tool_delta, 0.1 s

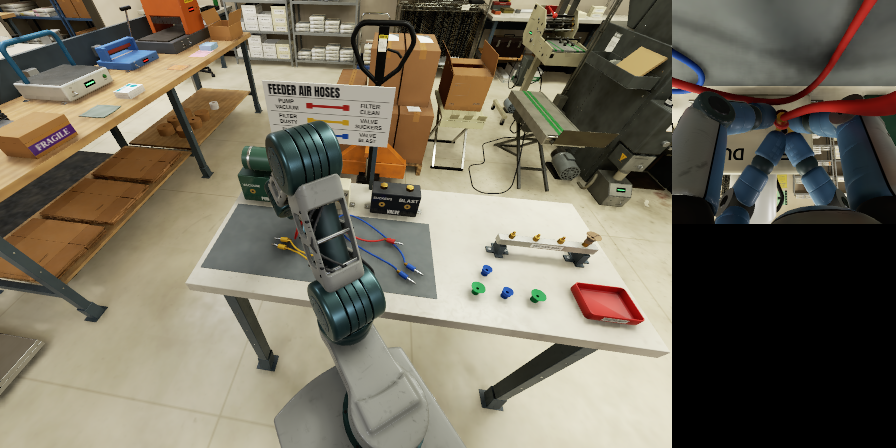R -75 643 708, 10 69 72, -63 -51 58, 14, tips 0 -22 156, 18 0 155, 0 11 152, -9 0 151. Base. Head -27 46. Camera 706, 0 72 69, 100 0 0

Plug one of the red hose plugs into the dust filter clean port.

R500500500500500500486t500513494i485500492m500493496r505500497
